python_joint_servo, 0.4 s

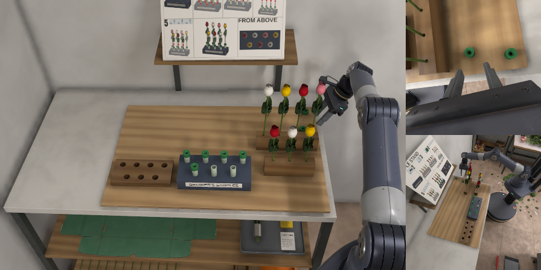R joints 49 80 24 29 84 -107, 566 -423 872, 30 40 -87, 79 -61 0, 42. Torso joints 529. Base. Camera -80 624 2014, 55 -42 -72, -65 -76 -5
arm.servo_j([0.861, 1.399, 0.412, 0.512, 1.465, -1.866])
arm.gripper.move(0.042)
torso.move(0.529)
base.move(0.000, 0.000, 0.000)

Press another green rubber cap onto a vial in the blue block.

arm.servo_j([0.847, 1.400, 0.428, 0.515, 1.444, -1.861])
